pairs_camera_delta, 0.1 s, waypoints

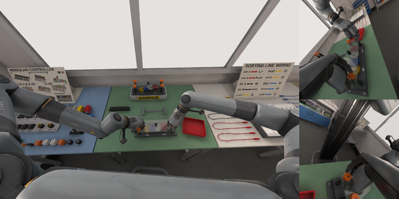R 154 179 631, 0 63 78, -71 55 -45, 24, tips 16 25 123, 25 66 125, 6 65 124, -13 40 67. L -70 185 627, -1 61 79, -83 44 -34, 18, tips 21 -28 123, 25 -64 125, 6 -61 124, -14 -42 56. Base. Camera 1505, 0 -62 -78

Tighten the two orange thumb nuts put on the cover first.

R: position x=+1 y=+1 z=+0 grip=-1 thumb thumb_x=+0 thumb_y=+0 thumb_z=+0 index index_x=+0 index_y=+2 index_z=+0 middle middle_x=+0 middle_y=-4 middle_z=+0 ring ring_x=+0 ring_y=+0 ring_z=-1 | L: position x=+0 y=+1 z=+0 rotation rx=-0.5 ry=+6.8 rz=+9.3 grip=-14 thumb thumb_x=-1 thumb_y=-30 thumb_z=-12 index index_x=-1 index_y=+18 index_z=-6 middle middle_x=+0 middle_y=+11 middle_z=-5 ring ring_x=+0 ring_y=+0 ring_z=+0 | base forward=+0 left=+0 turn_left=+0.0
